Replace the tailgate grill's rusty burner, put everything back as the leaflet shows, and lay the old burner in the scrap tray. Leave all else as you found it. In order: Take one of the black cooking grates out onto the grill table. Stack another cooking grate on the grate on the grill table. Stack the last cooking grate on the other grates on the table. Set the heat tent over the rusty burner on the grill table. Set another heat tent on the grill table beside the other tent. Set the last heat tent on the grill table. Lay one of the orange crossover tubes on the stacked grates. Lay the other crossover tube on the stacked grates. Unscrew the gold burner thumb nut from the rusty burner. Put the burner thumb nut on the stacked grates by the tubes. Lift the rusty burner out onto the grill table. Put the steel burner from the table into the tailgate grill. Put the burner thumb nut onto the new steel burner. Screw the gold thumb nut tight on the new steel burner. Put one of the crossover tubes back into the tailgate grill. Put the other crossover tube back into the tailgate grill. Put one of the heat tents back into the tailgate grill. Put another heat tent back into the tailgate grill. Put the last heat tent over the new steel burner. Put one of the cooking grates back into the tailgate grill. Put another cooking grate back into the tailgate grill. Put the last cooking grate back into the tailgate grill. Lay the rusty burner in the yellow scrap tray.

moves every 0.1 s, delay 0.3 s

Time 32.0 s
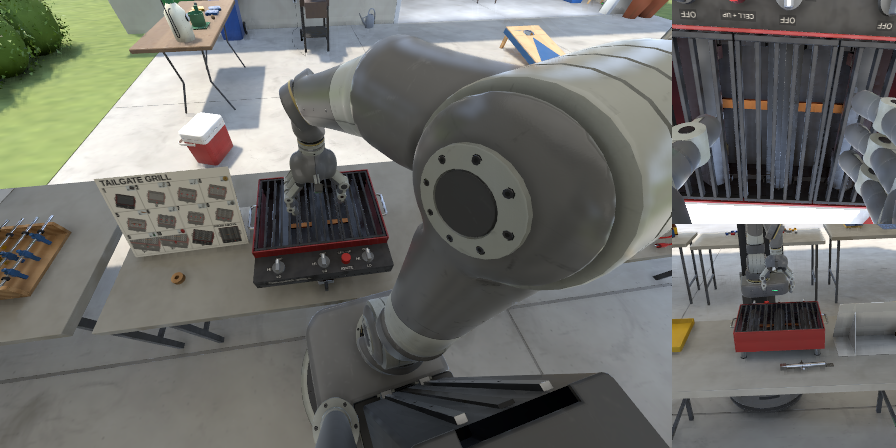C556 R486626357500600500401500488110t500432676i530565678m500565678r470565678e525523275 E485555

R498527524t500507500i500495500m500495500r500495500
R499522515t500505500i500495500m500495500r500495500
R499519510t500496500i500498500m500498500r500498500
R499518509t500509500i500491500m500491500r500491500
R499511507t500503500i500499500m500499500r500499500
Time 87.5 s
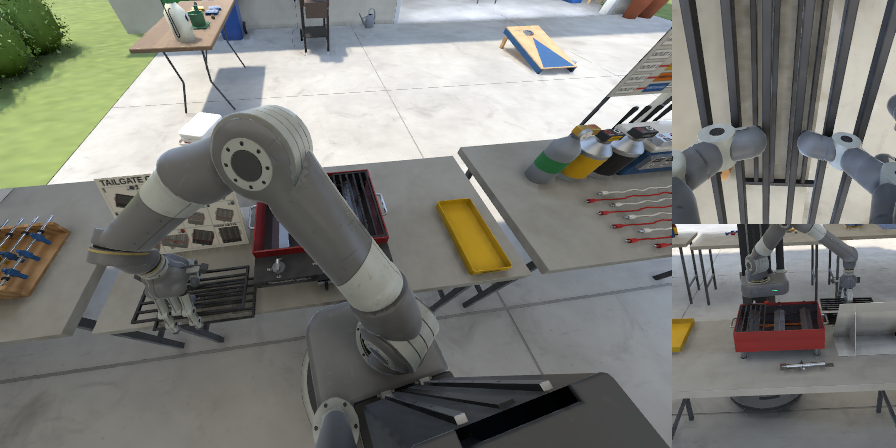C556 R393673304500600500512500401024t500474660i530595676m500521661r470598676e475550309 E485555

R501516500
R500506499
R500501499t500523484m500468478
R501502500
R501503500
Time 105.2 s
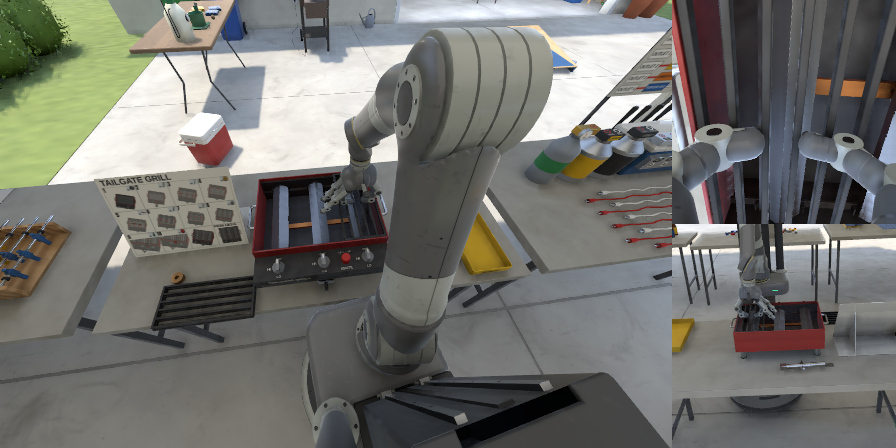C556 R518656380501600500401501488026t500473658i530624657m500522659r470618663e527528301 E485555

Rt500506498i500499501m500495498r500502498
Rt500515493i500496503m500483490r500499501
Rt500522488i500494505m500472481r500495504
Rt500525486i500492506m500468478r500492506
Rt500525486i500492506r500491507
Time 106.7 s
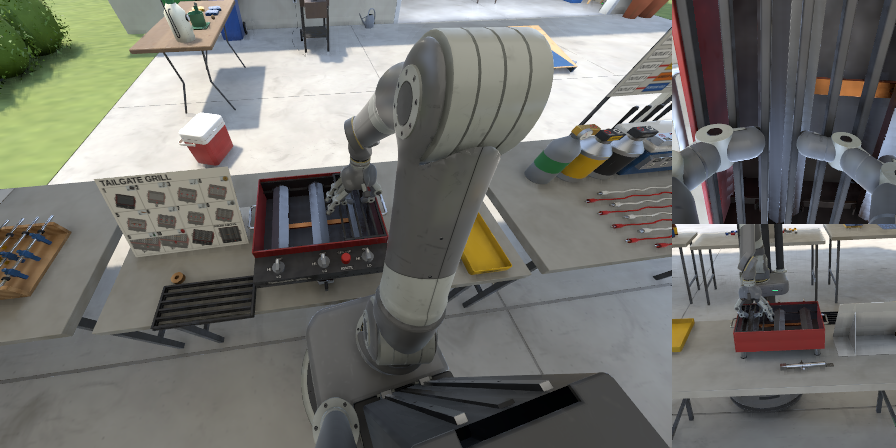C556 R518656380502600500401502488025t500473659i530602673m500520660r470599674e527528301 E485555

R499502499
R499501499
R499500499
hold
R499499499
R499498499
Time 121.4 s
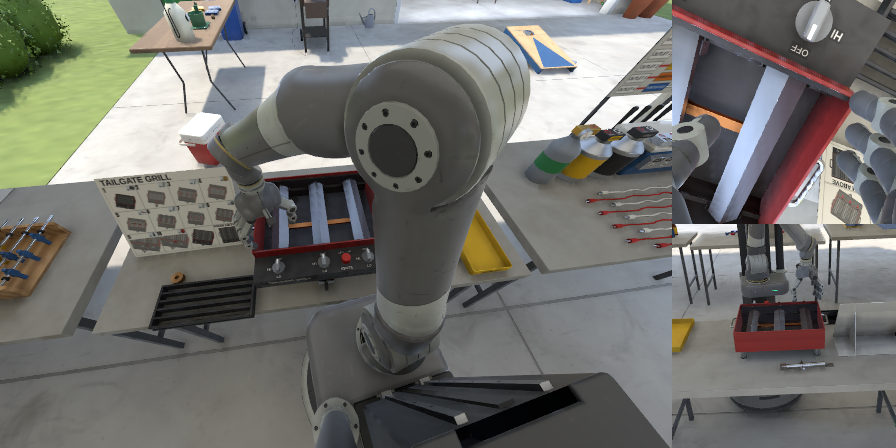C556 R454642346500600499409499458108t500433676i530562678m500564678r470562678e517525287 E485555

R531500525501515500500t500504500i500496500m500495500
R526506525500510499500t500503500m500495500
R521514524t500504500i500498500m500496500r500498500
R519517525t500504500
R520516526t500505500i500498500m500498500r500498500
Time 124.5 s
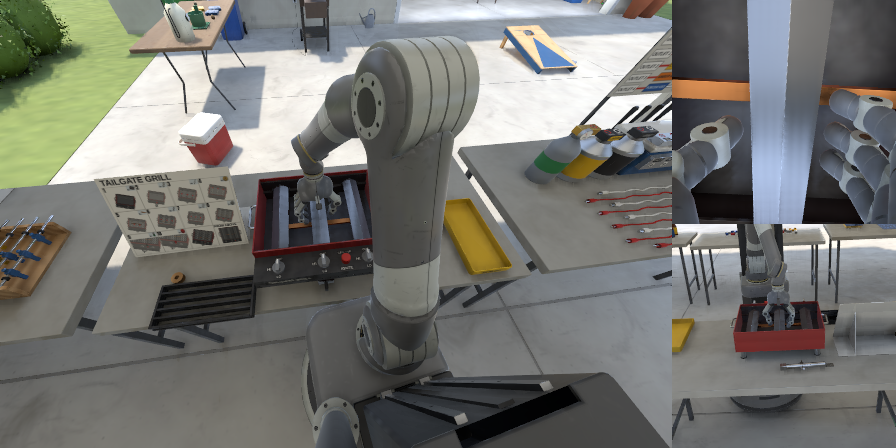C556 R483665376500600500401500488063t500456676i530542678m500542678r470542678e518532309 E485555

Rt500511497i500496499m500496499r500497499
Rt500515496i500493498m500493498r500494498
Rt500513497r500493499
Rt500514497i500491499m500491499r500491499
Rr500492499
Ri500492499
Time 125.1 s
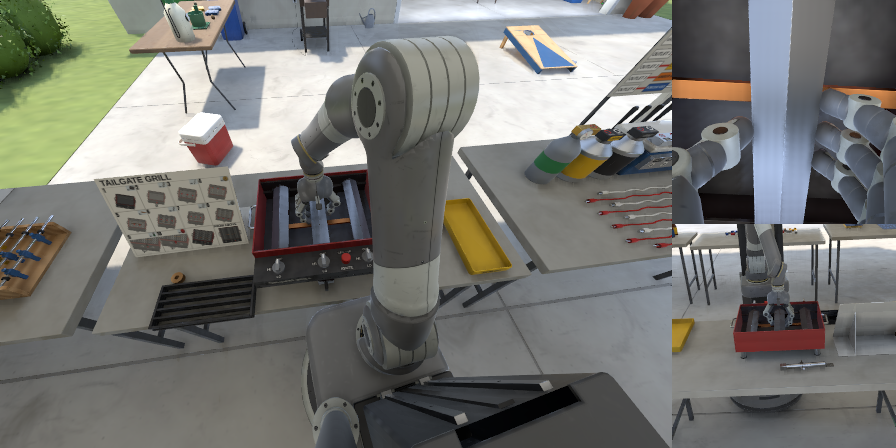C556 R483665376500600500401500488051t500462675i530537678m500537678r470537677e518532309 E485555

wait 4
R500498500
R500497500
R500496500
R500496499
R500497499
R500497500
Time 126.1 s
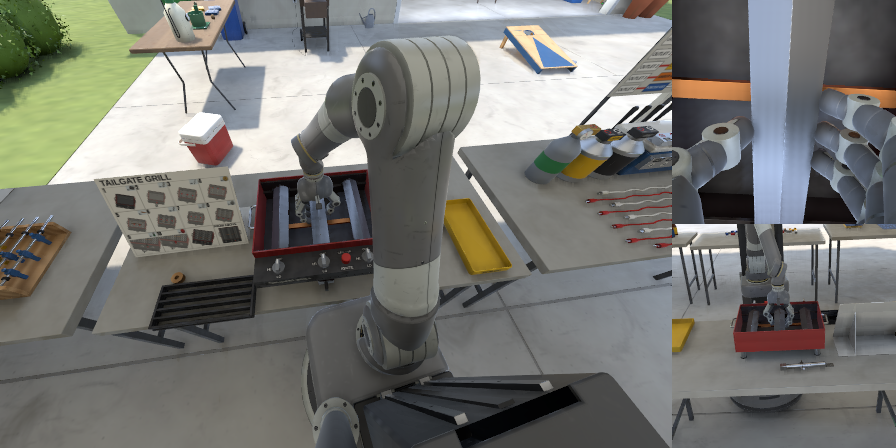C556 R483664376500600499401500488051t500462675i530536678m500536678r470537678e518532308 E485555

R500495500
R500493500
R500493500
R500493500
hold
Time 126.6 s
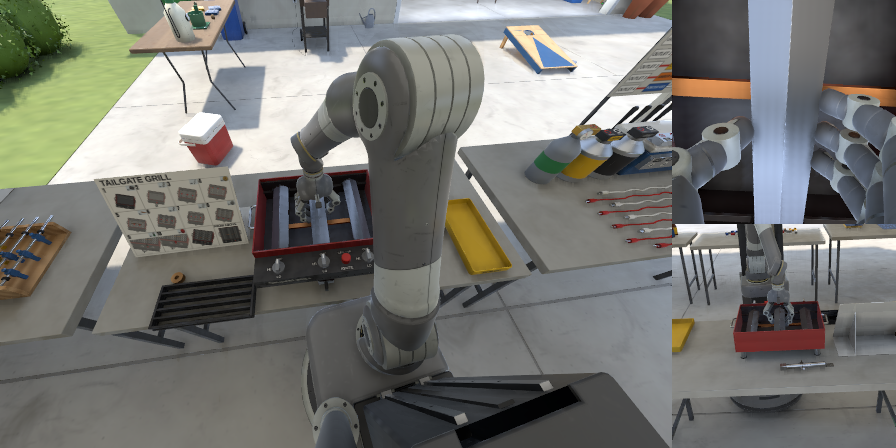C556 R483662376500600500401500488051t500462675i530536678m500536678r470537678e519531307 E485555

hold
hold
R500497500
R500494500
R500493500
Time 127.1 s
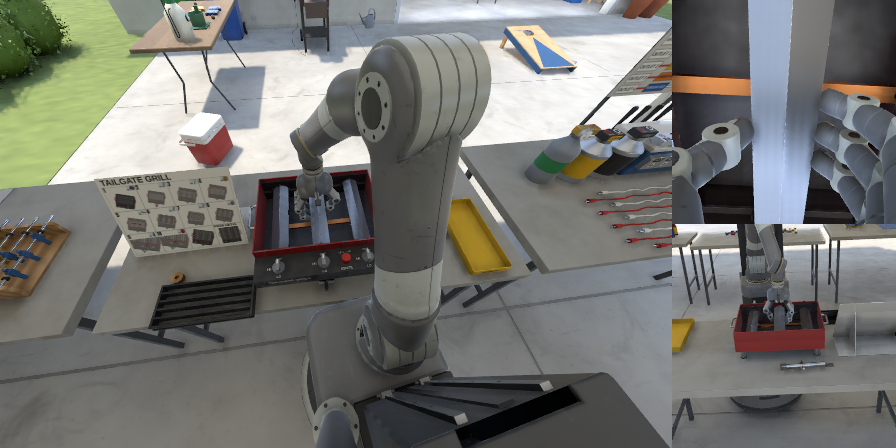C556 R483660376500600500401500488051t500462675i530536678m500536678r470537678e519531306 E485555

R500493499
R500493500
R500493500
R501494500
R501494500
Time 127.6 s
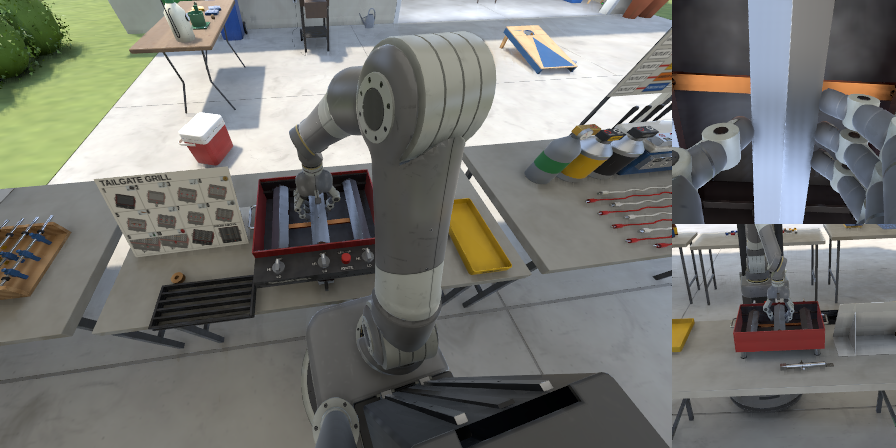C556 R483657375500600500401500488051t500462675i530536678m500536678r470537678e519530304 E485555

R500494500
R500493500
R500490500
R500487500
R500486500
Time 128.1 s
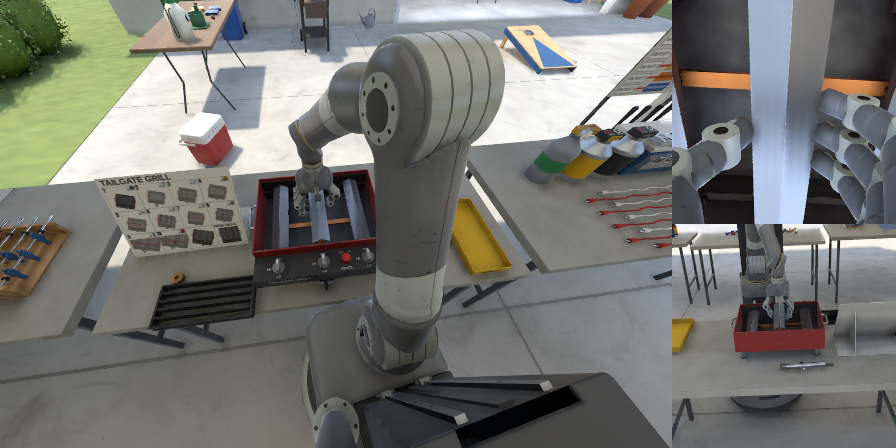C556 R483654376500600500401500488051t500462675i530536678m500536678r470537678e520529302 E485555

R502486499
R510488500
R518491500
R522493501
R525494501
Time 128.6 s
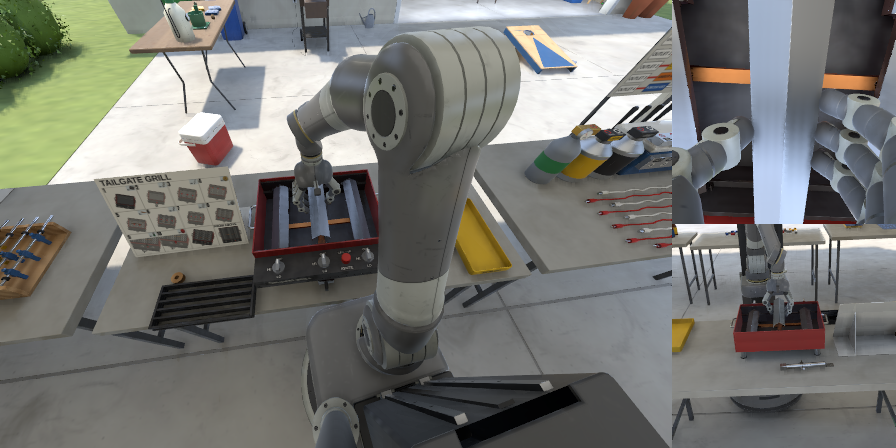C556 R484647375500600500401500488051t500462675i530536678m500536678r470537678e521528298 E485555

R534496501
R544499501
R549500500
R549500499
R548499499
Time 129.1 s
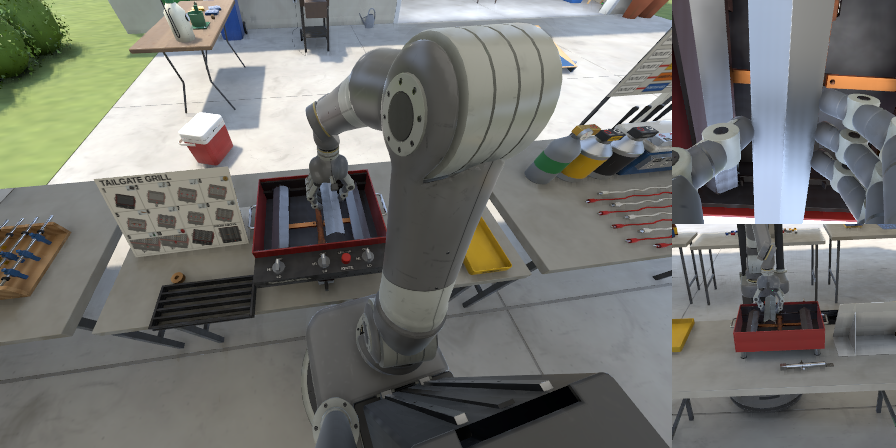C556 R500644376500600500401500488051t500462675i530536678m500536678r470537678e525526293 E485555

R548498500
R548498499
R548498497
R549499497
R549499497
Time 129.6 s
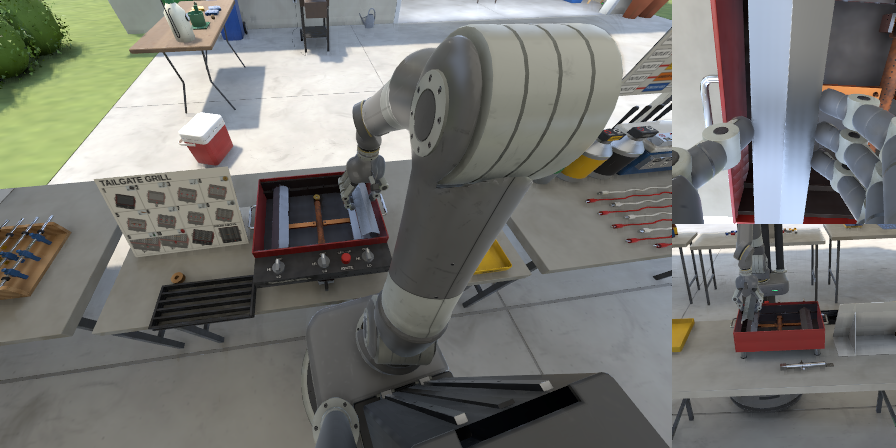C556 R527644375500600500401500488051t500462675i530536678m500536678r470537678e530525289 E485555

R548500498
R547500498
R548500499
R547501500
R540508501
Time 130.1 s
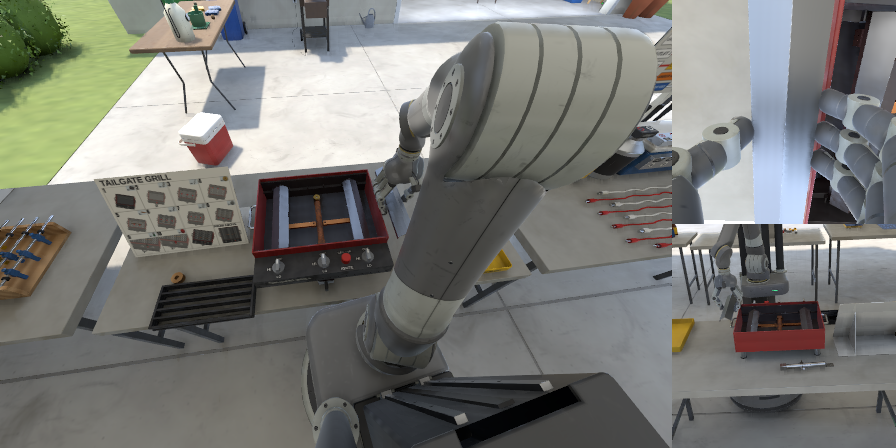C556 R554644374500600499401500488051t500462675i530536678m500536678r470537678e534525291 E485555

R532515501
R529519501
R529518500
R529518500
R525520500
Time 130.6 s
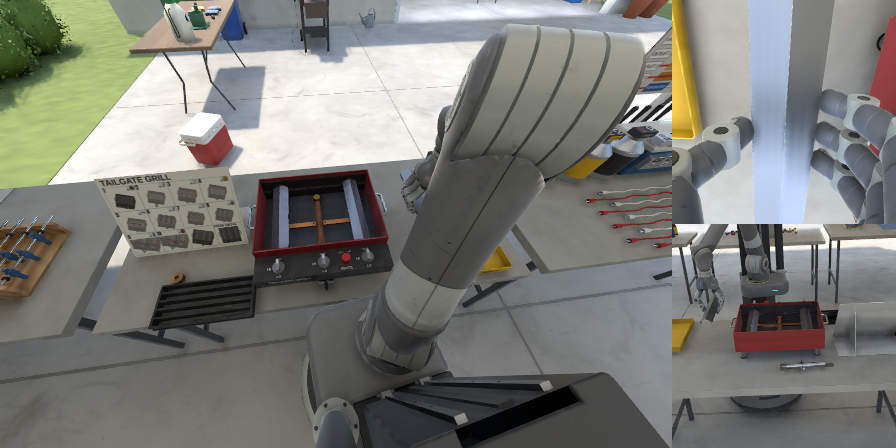C556 R576649374500600499401500488051t500462675i530536678m500536678r470537678e540528299 E485555

R516528500
R508536501
R503540502
R503540501
R504540500
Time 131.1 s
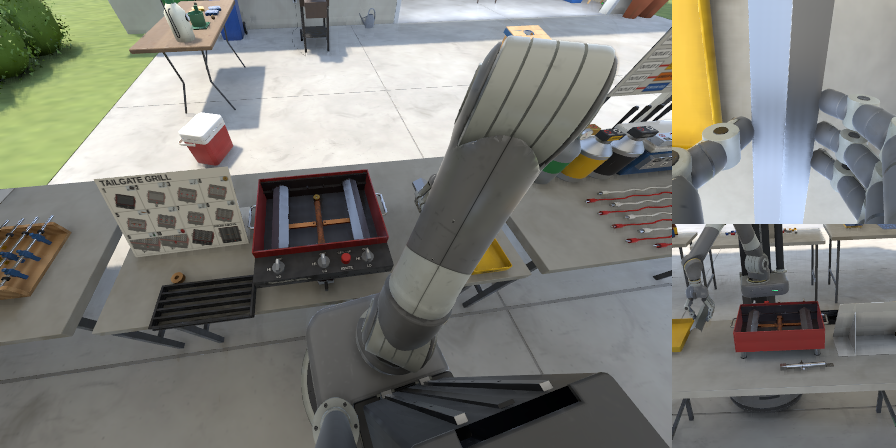C556 R589663374500600499401500488051t500462675i530536678m500536678r470536678e548533309 E485555

R504537499
R502524499
R500511500
R499505500
R499505500
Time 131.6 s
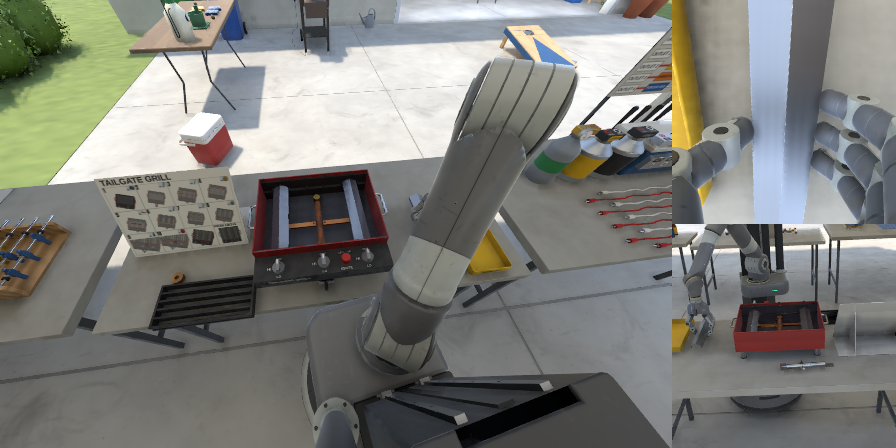C556 R591685374500600499401500488051t500462675i530536678m500536678r470536678e554541320 E485555

R499505500
R499505500
hold
hold
hold
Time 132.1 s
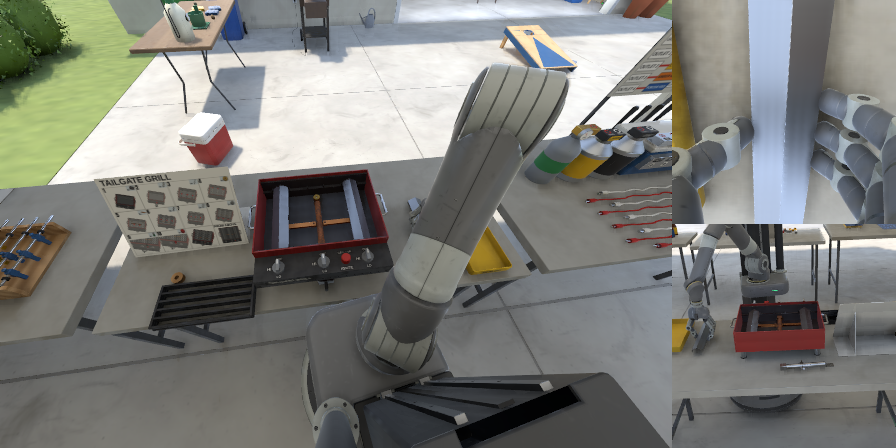C556 R591688374500600499401500488051t500462675i530536678m500536678r470537678e555543322 E485555

R500501500
R500503500
R500503500
R500502500
R500501500
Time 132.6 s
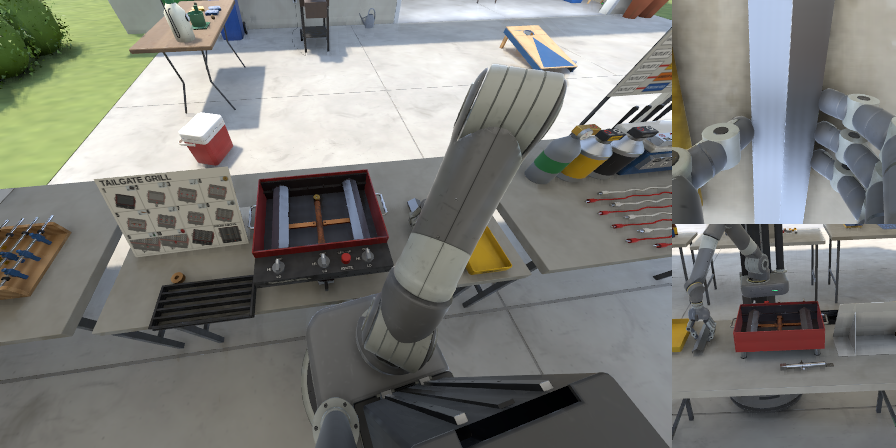C556 R591690374500600499401500488051t500462675i530536678m500536678r470537678e556543322 E485555

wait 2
R500501500500500500500t500507499i500496499m500496499r500496499
R500500500t500501500i500499500m500499500r500499500
Rt500499500i500502500m500502500r500502500
R500499500i500501500m500501500r500501500
R500492500t500499500i500502500m500502500r500502500
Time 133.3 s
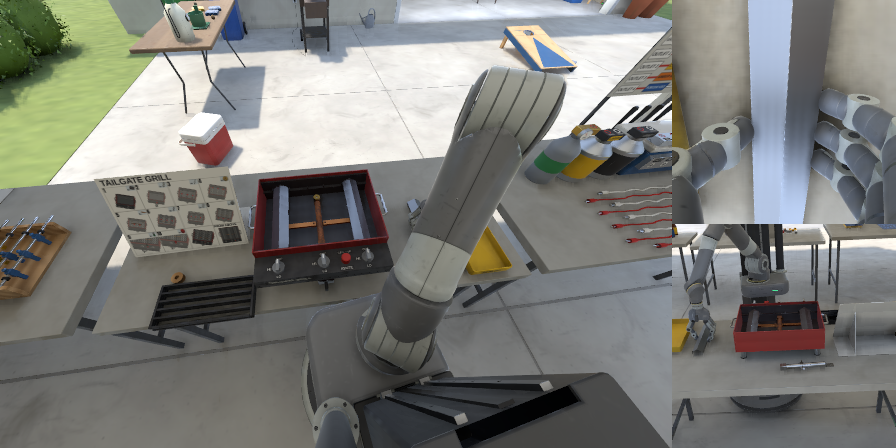C556 R591690374500600499401500488052t500462676i530536678m500536678r470537678e556544322 E485555

R500484500t500500499i500501500r500501500e491493493
R499481499t500491500i500509500m500509500r500509500
R498481500t500490500i500510500m500510500r500509500
R496476501r500508500
R494469502
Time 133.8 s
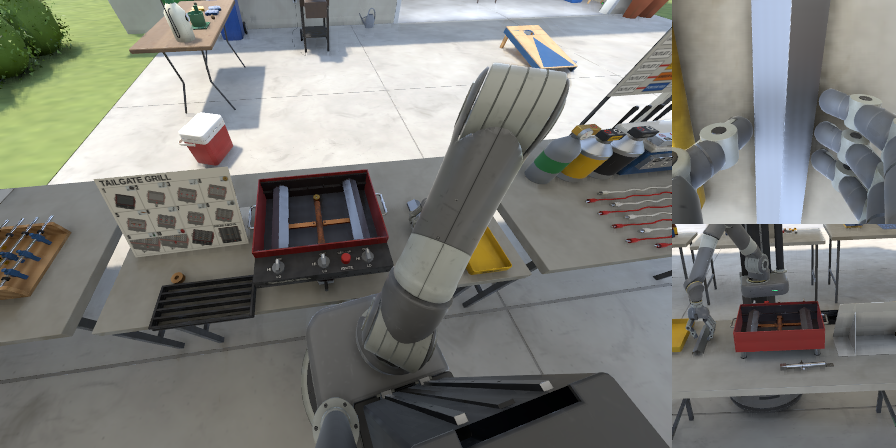C556 R591685374500600500401500488055t500460675i530538678m500538678r470539678e553541320 E485555

R492467502
R493470501
R496482501
R499494501
hold
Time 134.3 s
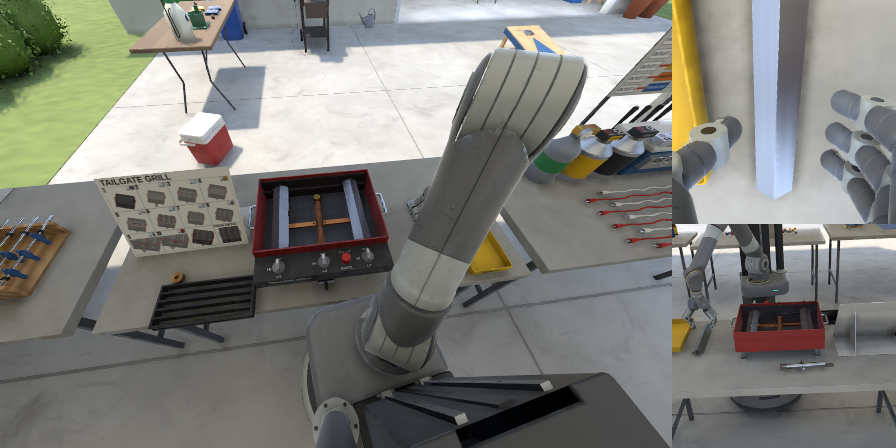C556 R588670375500600500401500488074t500451676i530548678m500548678r470547678e548534311 E485555

hold
Rt500499500i500501500r500501500
Rt500493502i500511501m500507501r500513502
Rt500479504i500532501m500520503r500535501
Rt500466503i500552494m500533502r500557491
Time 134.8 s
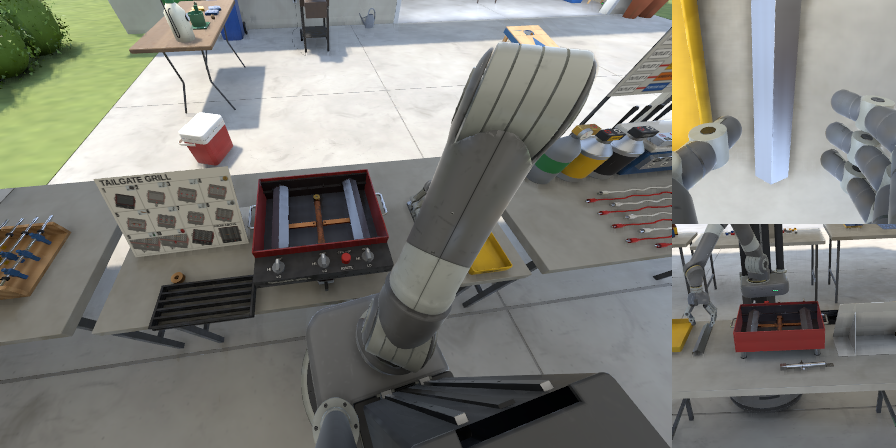C556 R587667375500600500401500488074t500450676i530548678m500548678r470547678e547534310 E485555

Rt500468500i500556484m500535499r500552486
Rt500474497i500542482m500524497r500539482
Rt500485496i500521488m500512497r500520488
Ri500511492r500512491
Rt500497498i500509493r500508494
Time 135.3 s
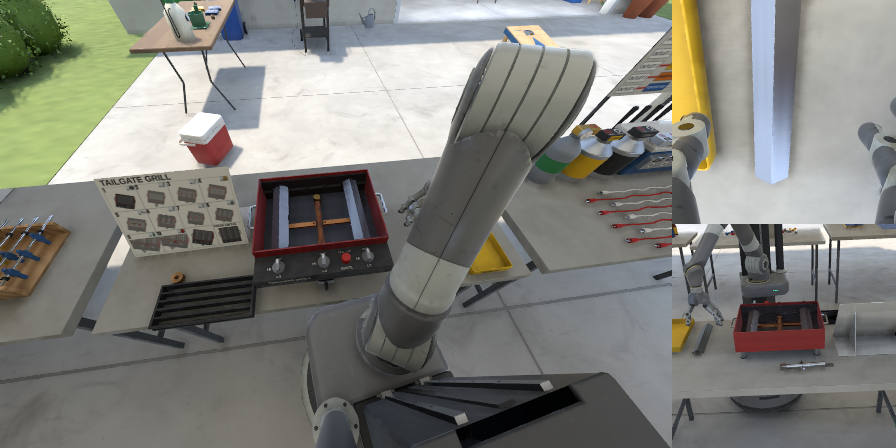C556 R587667375500600499401500488149t500415678i530610668m500587679r470610668e547534310 E485555

R498498499t500502499m500497500r500506495
R488486499t500503501i500503498m500494502r500502498
R478473500t500503500i500500499m500497500r500502499
R473467501m500498500
R472466502t500505502i500498502m500492502r500497503
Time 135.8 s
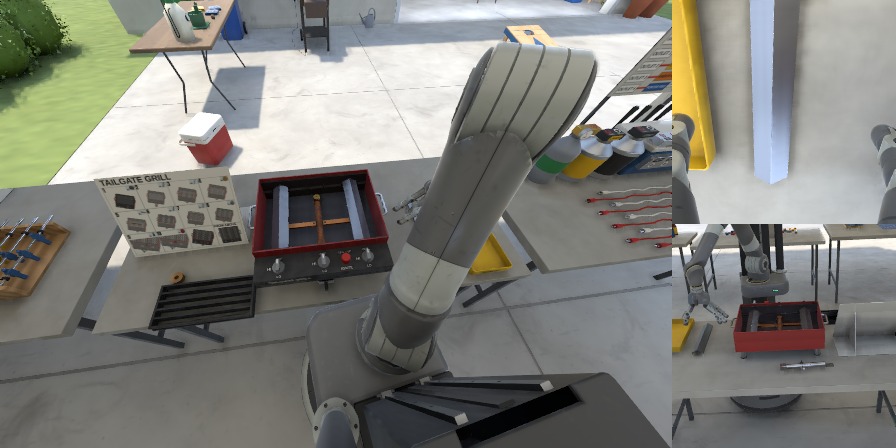C556 R585664375500600499401500488153t500410676i530625657m500587679r470623658e545533308 E485555

R473467501t500504499i500503497m500497499r500501500
R472469500t500508499m500494499
R465480499t500501500i500504497m500501500r500501499
R457493499t500505501i500500499m500491502r500496503
R454500498t500503499i500504497m500497499r500501499
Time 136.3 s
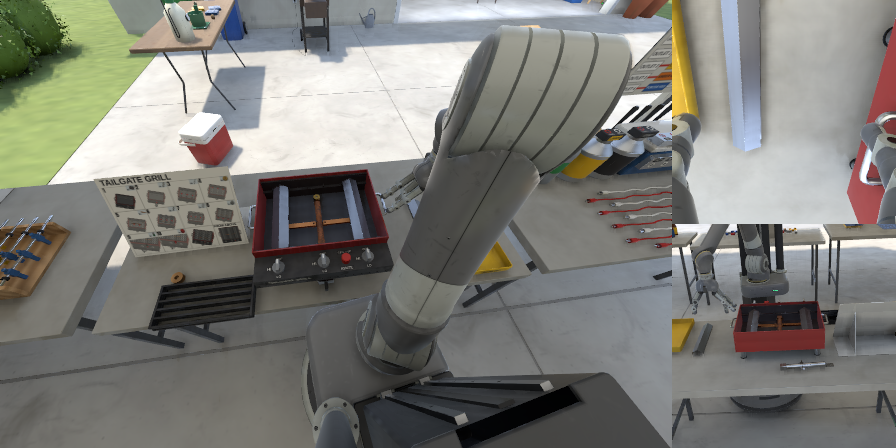C556 R570646376501600500401501488141t500416677i530621660m500580679r470625657e537527296 E485555

R455500497t500510499m500492499r500503497
R456500498t500509499m500494498
R457499500t500508499m500491499
R456498500t500507500m500497500
R455497499t500507500m500496500
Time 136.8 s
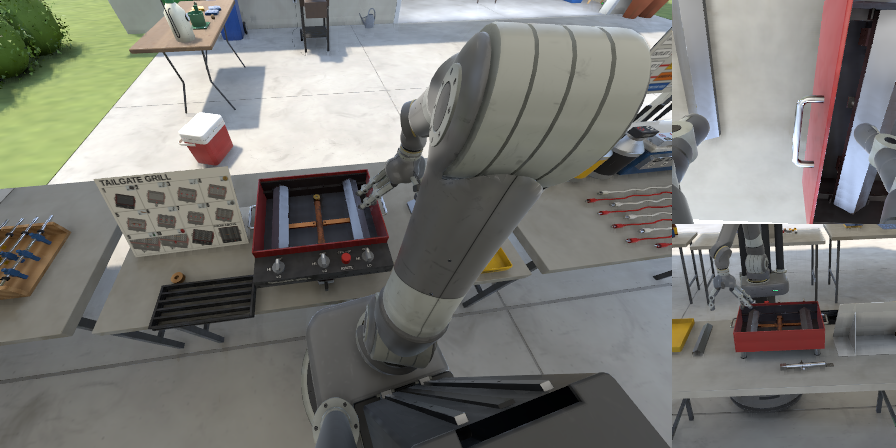C556 R545644375501600500401501488124t500425676i530624657m500572679r470621660e532525290 E485555

R455498498t500507500m500495500
R456499498t500507500m500491500
R456498498t500508500m500490500
R456499498t500508500
R454502499t500507500m500495500
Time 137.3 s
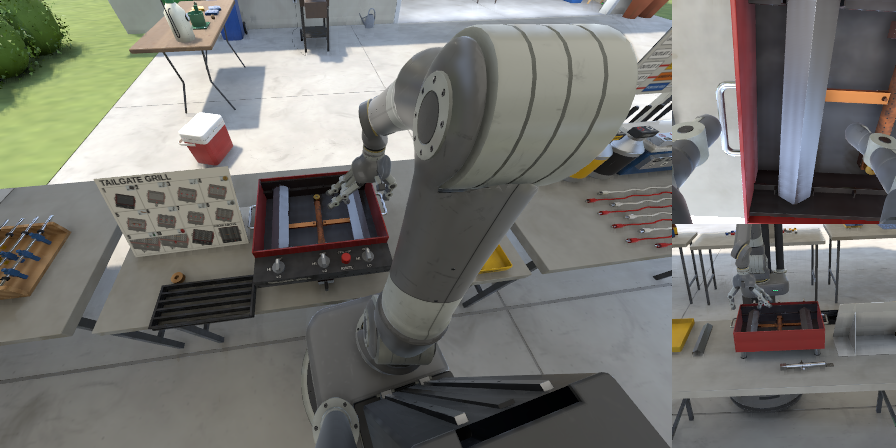C556 R520643374501600500401501488106t500434676i530624657m500563678r470621660e528525288 E485555

R452506499t500506500m500492500
R450508499t500507500m500489500
R453507499t500507500m500495500
R471504500t500508500m500495500
R491501500t500498500m500496500
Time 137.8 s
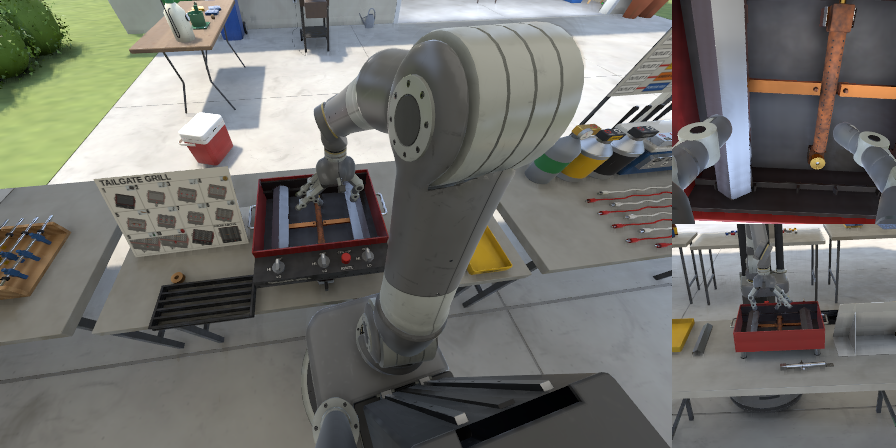C556 R494645374501600499401501488085t500443676i530624657m500551678r470621660e523526293 E485555

Rt500502500i500497503m500489499r500502498
Rt500503500i500501500m500498500r500504497
Rt500506499i500499501m500495499r500503497
Rt500504499i500501499m500504500r500504496
R501500500500504500500t500500499m500501500r500502498
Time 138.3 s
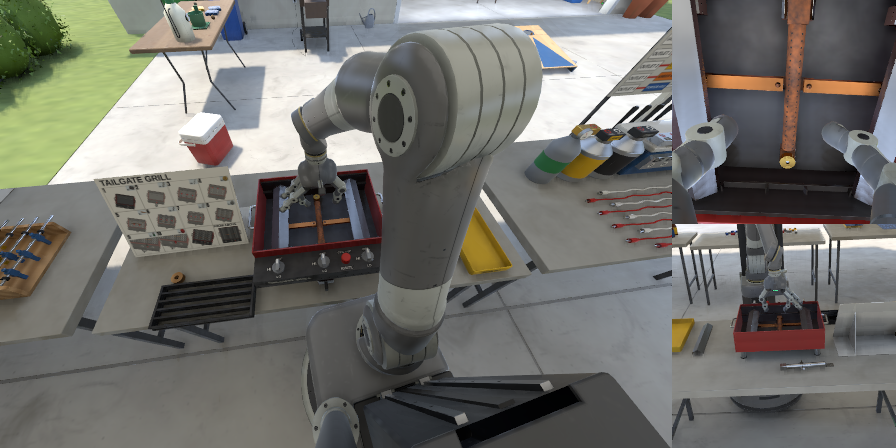C556 R487646373500600499401500488070t500448676i530624658m500542678r470621661e522527296 E485555

R503500499500511500500t500502500i500503497m500502500
R504501498500515500500i500502498m500498500
R505501499500517500500t500507500i500500499m500490499r500497503
R505501499500517500500t500501500i500502498m500500501r500500501
R505501499500516500500t500505500i500502498m500493500r500498502
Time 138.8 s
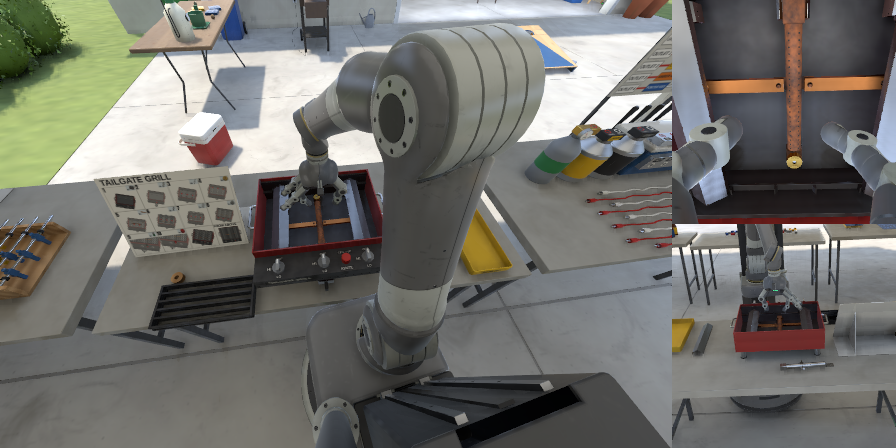C556 R488646373500600499400500502068t500452676i530622659m500543678r470625657e522527295 E485555

R505501499500516500500i500505496m500501500r500501499
R505502499500517500500i500504496m500494499r500500499
R505502498500517500500t500508499i500500499m500488498r500498502
R505501498500517500500t500501500i500502498m500498500r500502498
R505500498500516500500t500506499i500499501m500494499r500502498
